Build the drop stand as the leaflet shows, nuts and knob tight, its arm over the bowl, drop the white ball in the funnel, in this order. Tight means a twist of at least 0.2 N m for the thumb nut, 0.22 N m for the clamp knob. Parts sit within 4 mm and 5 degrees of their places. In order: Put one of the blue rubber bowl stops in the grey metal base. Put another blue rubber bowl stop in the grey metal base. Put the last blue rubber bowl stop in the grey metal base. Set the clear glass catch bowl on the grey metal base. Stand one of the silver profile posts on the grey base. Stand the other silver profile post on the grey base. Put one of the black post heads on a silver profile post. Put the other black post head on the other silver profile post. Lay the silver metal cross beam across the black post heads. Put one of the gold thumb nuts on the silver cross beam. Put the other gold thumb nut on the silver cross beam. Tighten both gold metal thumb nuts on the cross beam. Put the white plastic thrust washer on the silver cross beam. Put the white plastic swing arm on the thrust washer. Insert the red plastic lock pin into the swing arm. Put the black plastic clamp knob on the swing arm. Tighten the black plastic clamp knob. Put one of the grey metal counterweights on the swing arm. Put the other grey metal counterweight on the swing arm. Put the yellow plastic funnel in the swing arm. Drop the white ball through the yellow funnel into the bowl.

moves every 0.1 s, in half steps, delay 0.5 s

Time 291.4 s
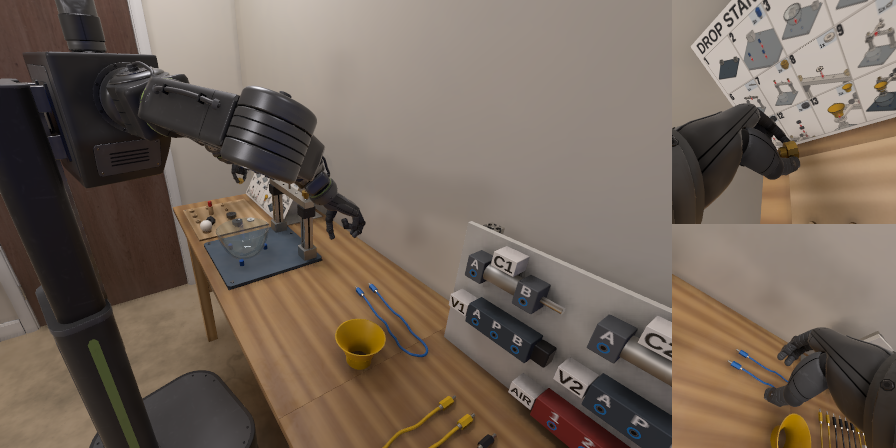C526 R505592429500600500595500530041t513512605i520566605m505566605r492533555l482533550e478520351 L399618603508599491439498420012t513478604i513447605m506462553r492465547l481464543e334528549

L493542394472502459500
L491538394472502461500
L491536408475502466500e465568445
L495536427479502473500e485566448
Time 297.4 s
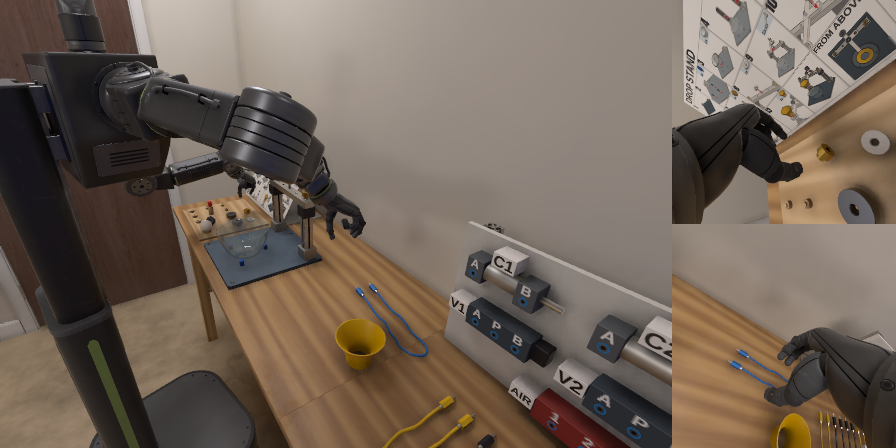C526 R505592429500600500595500530041t513512605i520566605m505566605r492533555l482533550e479519351 L409624575471593524437500423024t513486604i513435605m506463562r492466556l482466549e342585507

L500530498513500515500
L498520500508500508500
L498512500
hold
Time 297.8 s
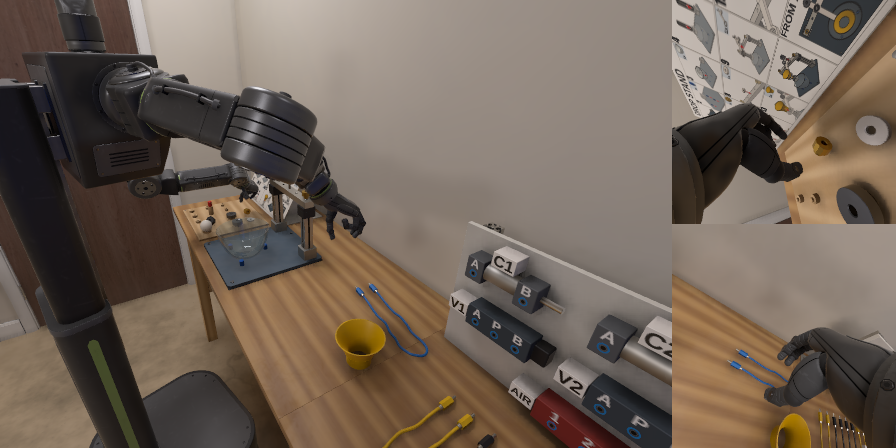C526 R505592429500600500595500530041t513512605i520566605m505566605r492533555l482533550e479519351 L409630575453579539436500423024t513486604i513435605m506463562r492466556l482466549e348586505

hold
hold
L497504495498500500500
L495512493498502498500
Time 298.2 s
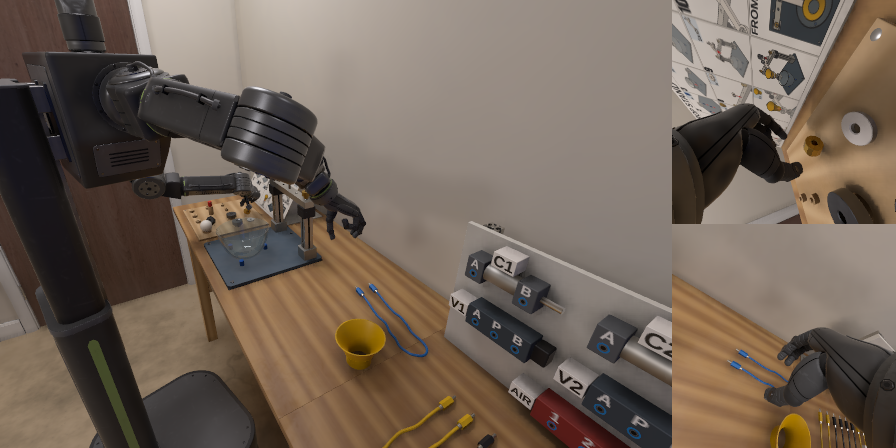C526 R505592429500600500595500530041t513512605i520566605m505566605r492533555l482533550e478520351 L409634575446571545436500423024t513486604i513435605m506463562r492466556l482466549e352586504

L496526491497502495500
L496538491
L497540493499502496500
L497532497
L496518499
